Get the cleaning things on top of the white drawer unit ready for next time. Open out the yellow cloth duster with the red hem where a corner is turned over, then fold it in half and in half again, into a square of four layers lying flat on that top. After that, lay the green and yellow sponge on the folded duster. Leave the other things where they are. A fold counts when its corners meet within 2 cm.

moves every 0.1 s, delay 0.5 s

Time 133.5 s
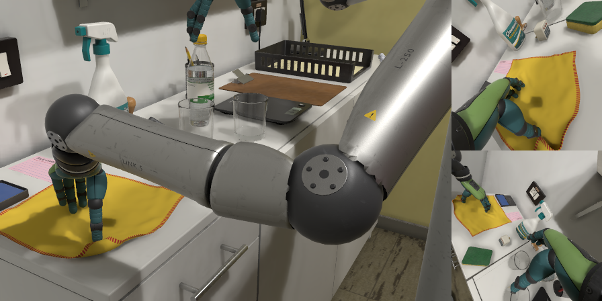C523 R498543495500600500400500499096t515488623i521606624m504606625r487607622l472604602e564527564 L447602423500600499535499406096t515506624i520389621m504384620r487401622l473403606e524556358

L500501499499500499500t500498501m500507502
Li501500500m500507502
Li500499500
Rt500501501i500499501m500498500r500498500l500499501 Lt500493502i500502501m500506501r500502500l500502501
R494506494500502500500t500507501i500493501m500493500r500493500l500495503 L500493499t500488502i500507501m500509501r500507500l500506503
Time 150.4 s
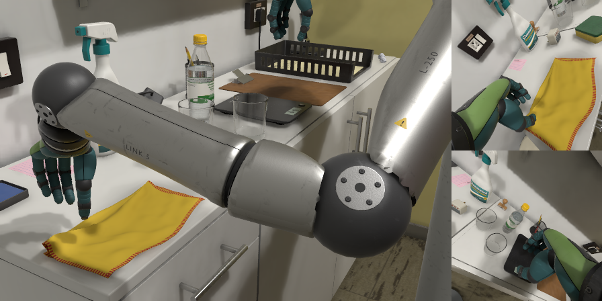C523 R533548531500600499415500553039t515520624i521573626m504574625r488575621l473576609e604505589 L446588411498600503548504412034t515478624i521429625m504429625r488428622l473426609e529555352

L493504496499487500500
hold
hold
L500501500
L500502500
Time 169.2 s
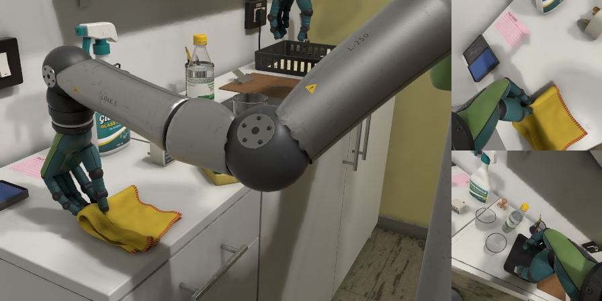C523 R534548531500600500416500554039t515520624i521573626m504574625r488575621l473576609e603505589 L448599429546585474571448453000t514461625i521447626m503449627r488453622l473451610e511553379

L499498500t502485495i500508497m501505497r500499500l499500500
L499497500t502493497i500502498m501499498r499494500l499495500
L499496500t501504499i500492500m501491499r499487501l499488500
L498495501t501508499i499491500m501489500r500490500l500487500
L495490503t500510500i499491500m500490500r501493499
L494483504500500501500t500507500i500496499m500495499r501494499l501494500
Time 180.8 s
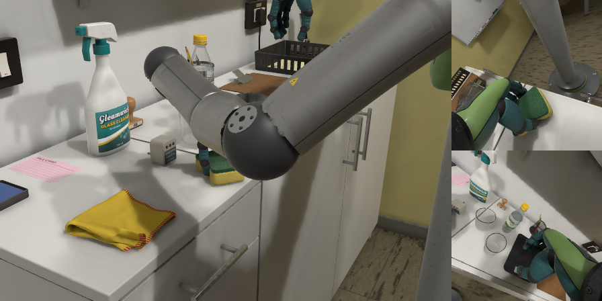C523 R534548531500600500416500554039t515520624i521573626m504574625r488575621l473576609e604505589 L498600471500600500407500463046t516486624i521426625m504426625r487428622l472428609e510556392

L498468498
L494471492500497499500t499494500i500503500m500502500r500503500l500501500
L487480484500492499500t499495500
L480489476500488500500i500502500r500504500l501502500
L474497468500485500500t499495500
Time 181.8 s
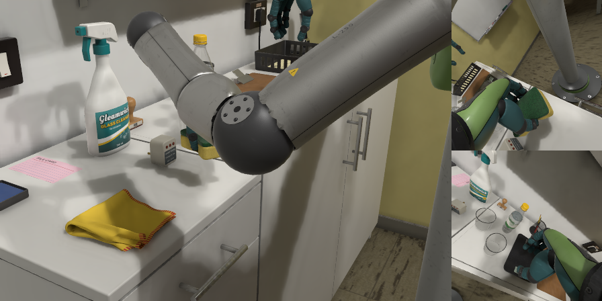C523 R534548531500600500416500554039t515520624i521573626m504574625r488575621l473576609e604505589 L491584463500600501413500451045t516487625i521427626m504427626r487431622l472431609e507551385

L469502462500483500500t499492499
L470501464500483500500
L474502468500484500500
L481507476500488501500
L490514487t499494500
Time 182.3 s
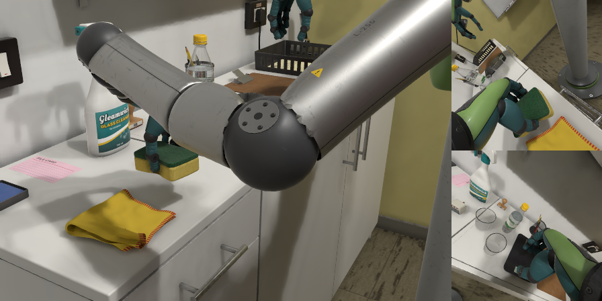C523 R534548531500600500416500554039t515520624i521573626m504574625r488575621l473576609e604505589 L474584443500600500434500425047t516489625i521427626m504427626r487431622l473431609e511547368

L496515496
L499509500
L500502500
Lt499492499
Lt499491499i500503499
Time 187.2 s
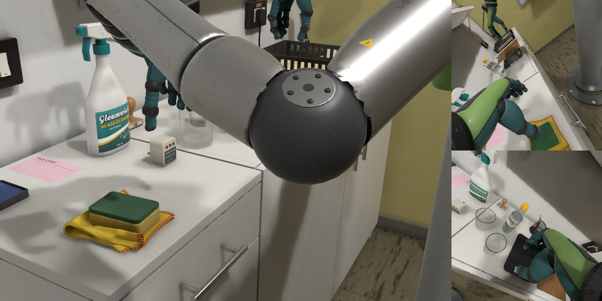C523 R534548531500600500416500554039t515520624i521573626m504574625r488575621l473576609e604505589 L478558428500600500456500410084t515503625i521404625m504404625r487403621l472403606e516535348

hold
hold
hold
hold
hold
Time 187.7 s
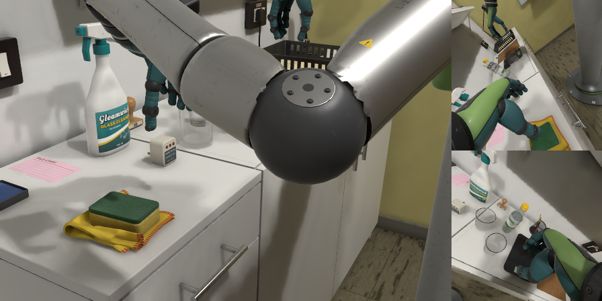C523 R534548531500600500416500554039t515520624i521573626m504574625r488575621l473576609e604505589 L478558428500600500456500410084t515503625i521404625m504404625r487403621l472403606e516535349

hold
hold
hold
hold
hold
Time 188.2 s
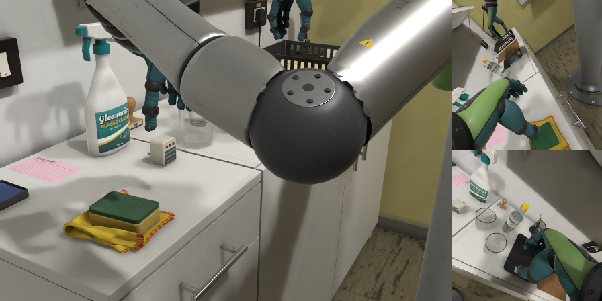C523 R534548531500600500416500554039t515520624i521573626m504574625r488575621l473576609e604505589 L478558428500600500456500410084t515503625i521404625m504404625r487403621l472403606e516535349

done
